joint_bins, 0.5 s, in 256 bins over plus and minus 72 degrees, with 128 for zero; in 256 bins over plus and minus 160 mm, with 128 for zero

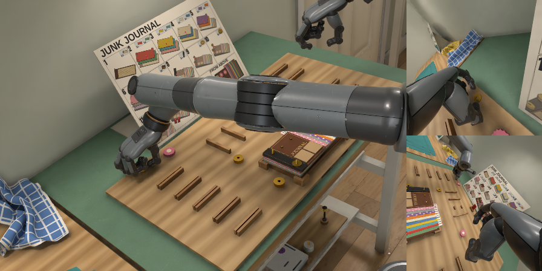R joints 130 103 -120 130 -85 49 -154, 442 -163 993, 0 0 -100, 91 42 1, 21, tips 17 21 107, 26 72 109, 6 44 75, -13 41 67. L joints 90 36 -107 40 -100 68 -92, 747 256 815, 1 1 -100, -53 -85 -2, 18, tips 17 -23 108, 26 -70 109, 6 -43 75, -13 -40 67. Torso joints 554. Base. Camera 58 865 1581, 49 -63 -61, -84 -52 -14

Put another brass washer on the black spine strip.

128 128 128 128 128 128 128 55 128 128 128 128 128 128 128 128 128 128 128 128 127 127 128 127 128 127 128 42 128 126 127 128 130 128 128 128 128 128 128 128 128 128 128 128
